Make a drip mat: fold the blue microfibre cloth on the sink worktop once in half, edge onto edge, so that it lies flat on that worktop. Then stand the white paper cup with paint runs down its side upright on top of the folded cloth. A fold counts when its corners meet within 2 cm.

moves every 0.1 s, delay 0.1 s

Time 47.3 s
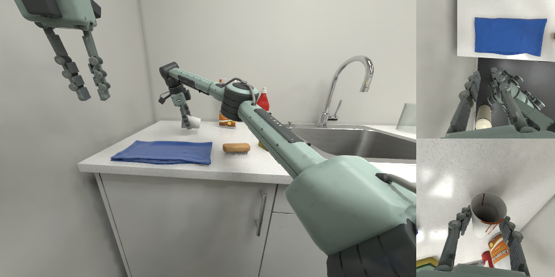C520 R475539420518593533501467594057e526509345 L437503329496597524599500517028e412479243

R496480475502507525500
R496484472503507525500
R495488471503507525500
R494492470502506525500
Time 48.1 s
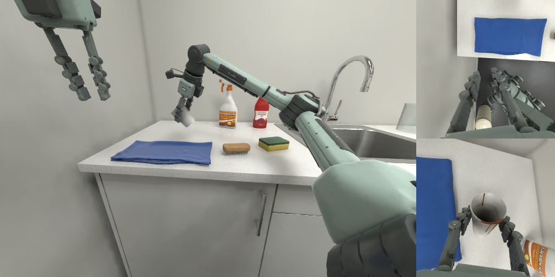C520 R471528396463582544542472587056e564519345 L437503329496597524599500517028e412479243

R494496469503506524500
R493498469502506525500
R493503470502506525500
R492507470503506523500
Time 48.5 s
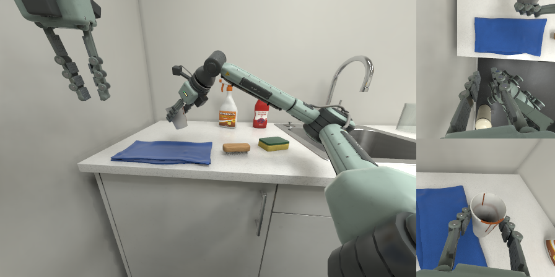C520 R468526381439557554560489579056e583529338 L437503329496597523599500517028e412479243

R491513469502504516500
R491518470500501508500
R493518477500500503500
R495514485
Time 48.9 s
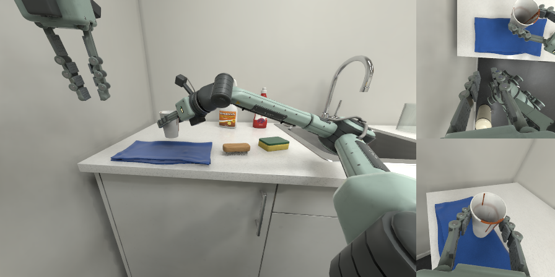C520 R465532368431542559565500576056e588532336 L437503329496597524599500517028e412479243

R497508493
hold
R500500500
hold
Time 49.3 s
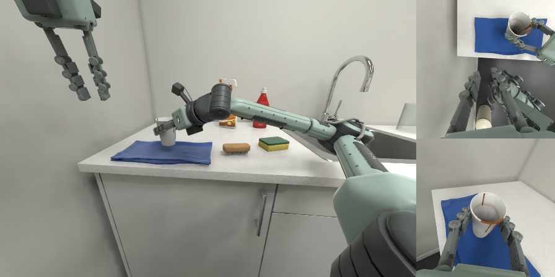C520 R464535365431542559565500576056e587533336 L437503329496597524599500517028e412479243

R500500500
R500506500
R500512500
R500512500
R500510500e504500498
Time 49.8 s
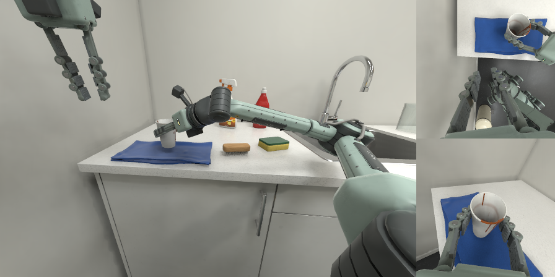C520 R464538365431542559565500576056e588534336 L437503329496597524599500517028e412479243

R501509500e503500498
R501507500e503500498
hold
hold
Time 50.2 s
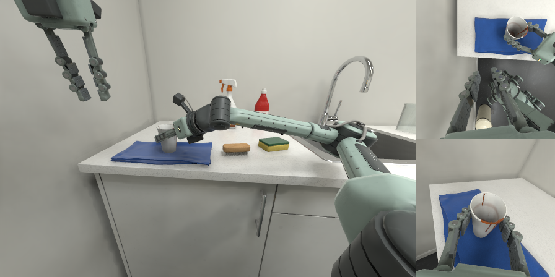C520 R464542365431542559565500576056e589534335 L437503329496597524599500517028e411479243

hold
R499501500499500500540
R499501500499500500540
R500501500500500500540
R500500500500500500540
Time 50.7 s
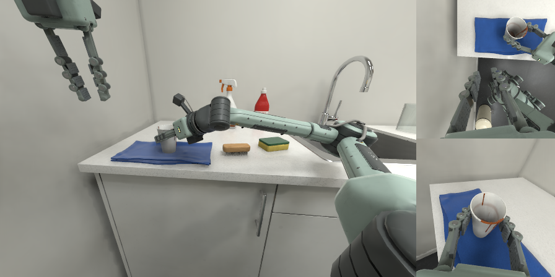C520 R464542365431542559565500576058e589534335 L437503329496597524599500517028e411479243

R500500500500500500540
R500500500500500500533
hold
hold
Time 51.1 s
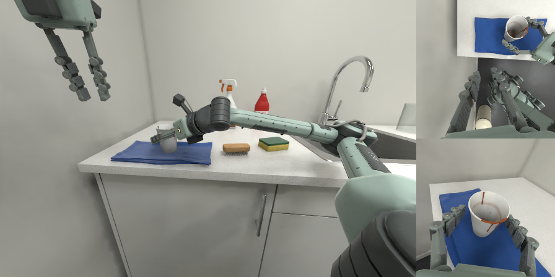C520 R464542365431542559565500576104e589534335 L437503329496597524599500517028e411479243

hold
hold
R504494497
R508486493
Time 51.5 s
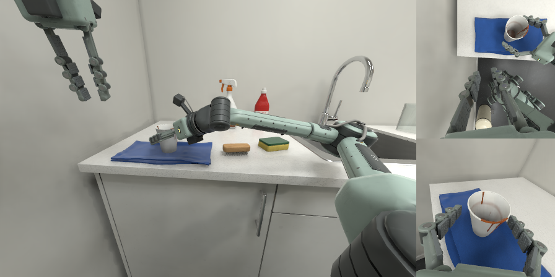C520 R464541365431543559565500576105e589534335 L437503329496597524599500517028e412479243

R513477489498500497500
R516469488495500494500
R516461489493500492500
R514457490492500490500
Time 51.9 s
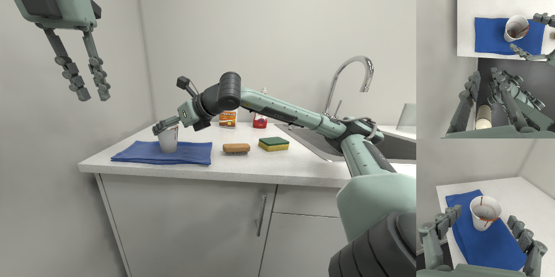C520 R470530360434549557565500576105e590531334 L437503329496597524599500517028e411479243

R512457492491500490500
R509460494492500491500e477474509
R506469496494500493500
R504479497497500495500
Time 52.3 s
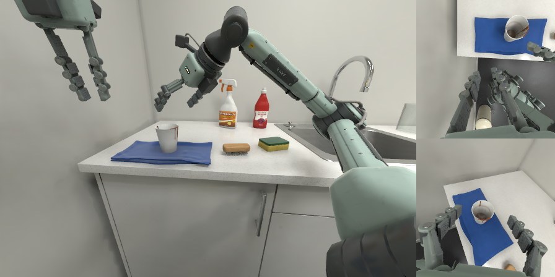C520 R475511357442565549565500576105e580520339 L437503329496597524599500517028e412479243

R502490499
hold
hold
hold
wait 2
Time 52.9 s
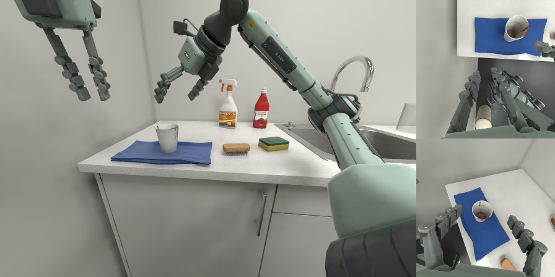C520 R476509357443567549565500576105e578518339 L437503329496597524599500517028e412479243

hold
hold
R500500500499500500500
hold
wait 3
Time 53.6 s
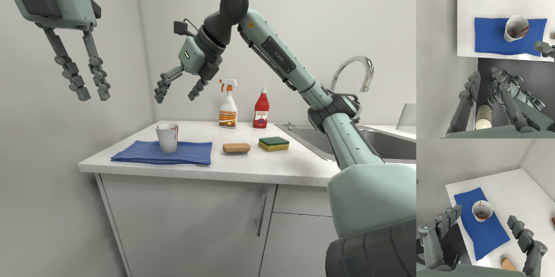C520 R476509357443567548565500576105e578518339 L437503329496597524599500517028e412479243

hold
hold
hold
hold
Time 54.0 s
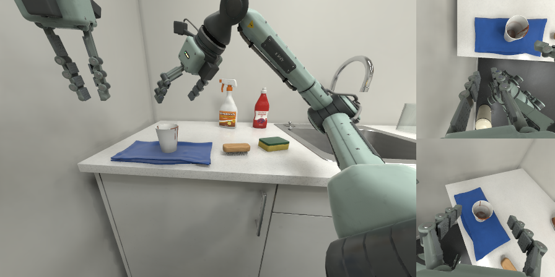C520 R476509357443567548565500576105e578518339 L437503329496597524599500517028e412479243

done
